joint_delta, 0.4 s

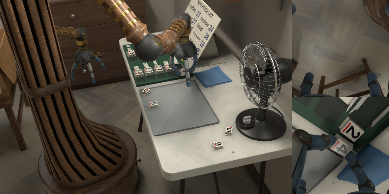R joints 63 41 -107 97 39 -84 66, 557 -209 785, 0 0 -100, 93 -37 0, 30, tips 0 -25 177, 136 0 164, 0 25 178, -137 0 163. L joints -1 -30 23 89 13 -62 65, 198 419 567, 0 0 -100, 0 -100 0, 195, tips 0 110 179, 110 0 179, 0 -110 179, -110 0 179. Torso joints 508. Base. Camera -242 -1572 1774, 31 75 -58, 90 -44 -8

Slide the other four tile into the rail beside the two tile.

R499499500498499501500485t500515492i504500497m501474485r497500497 B500500500
